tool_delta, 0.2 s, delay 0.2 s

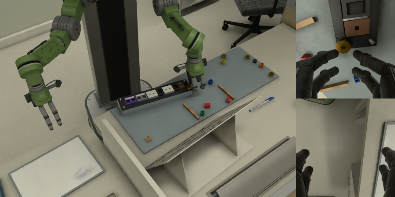R -421 1037 868, 0 100 0, 60 0 -80, 126, tips 18 -74 147, 18 74 147, -18 74 147, -18 -74 147. L 193 1066 1051, 13 99 4, -22 -1 98, 25, tips 18 20 146, 18 -21 146, -18 -20 146, -18 20 146. Base. Camera 1129, -1 74 67, 100 2 0

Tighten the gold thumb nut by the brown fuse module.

R500500500i500500500m500500500r500500500 L508500497500500491494t500496499i500505499m500505499r500494499 B500500500
